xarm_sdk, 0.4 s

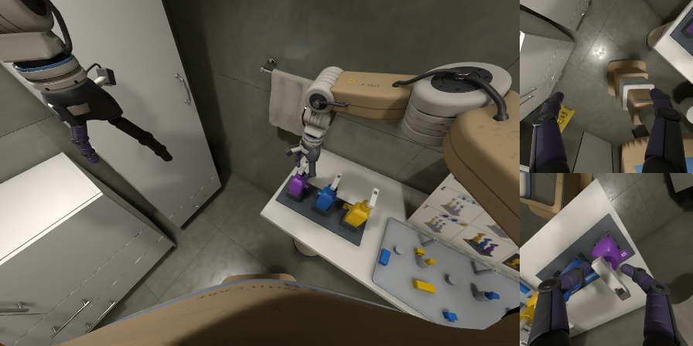R 480 -171 188, 0 0 -100, 96 27 0, 43, tips 0 -30 146, 0 30 147. L 343 257 426, 0 0 -100, 0 -100 0, 126, tips 0 75 146, 0 -74 147. Base. Camera 92 -2 687, 61 -2 -79, -3 -100 0
right.set_servo_cartesian([479.8, -171.1, 187.7, 179.9, -0.2, 105.6])
right.set_gripper_position(292)
right.move_thumb(0.0, -30.0, 145.8)
right.move_index(0.0, 29.9, 146.6)
left.set_servo_cartesian([342.8, 257.4, 425.6, -179.9, 0.1, 0.0])
left.set_gripper_position(850)
left.move_thumb(0.0, 74.6, 146.0)
left.move_index(0.0, -74.1, 146.5)
base.move(0.0, 0.0, 0.0)

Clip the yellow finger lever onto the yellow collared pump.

right.set_servo_cartesian([485.6, -207.3, 239.2, 180.3, 0.0, 110.6])
right.set_gripper_position(236)
right.move_thumb(0.0, -26.0, 145.8)
right.move_index(0.0, 24.9, 146.6)
left.set_servo_cartesian([342.2, 258.0, 425.7, -179.9, 0.0, 0.0])
